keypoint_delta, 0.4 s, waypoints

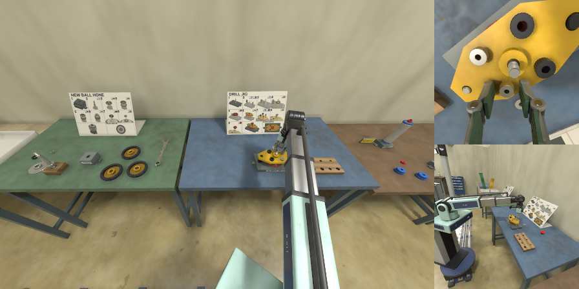R 367 627 575, 0 100 0, -85 0 52, 34. Base. Camera 716, 0 71 71, 100 0 0

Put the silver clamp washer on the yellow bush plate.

R501475502 B500500500
